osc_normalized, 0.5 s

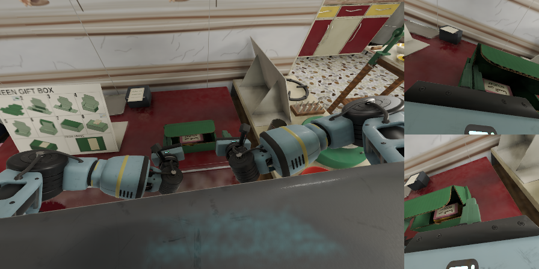R 449 -153 135, 90 0 -43, -4 -100 -7, 0. L 489 80 103, 98 7 -17, 9 -99 7, 2. Base. Head -8 52. Camera 93 -11 609, 61 -9 -79, -14 -99 0

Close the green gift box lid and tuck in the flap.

[0.080, 0.031, 0.229, 0.036, 0.544, 0.084, 1.00, 0.000, 0.000, 0.000, 0.000, 0.000, 0.000, 1.00, 0.000, 0.000, 0.000, 0.000, 0.000]
